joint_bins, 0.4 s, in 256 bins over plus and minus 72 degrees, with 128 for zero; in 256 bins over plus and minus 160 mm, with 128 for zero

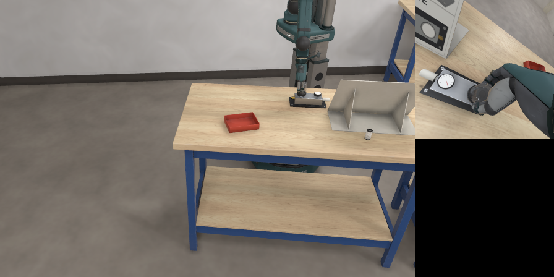R joints -64 44 104 16 15, 272 480 965, -28 -22 -93, 59 73 -35, 46, tips 16 16 124, 21 78 125, 4 77 125. Torso joints 775. Base. Camera 1418 2080 1960, -28 -77 -58, -94 35 -1

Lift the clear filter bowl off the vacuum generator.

125 128 127 129 80 76 127 130 127 128 127 128 128 127 128 128 128 128 128
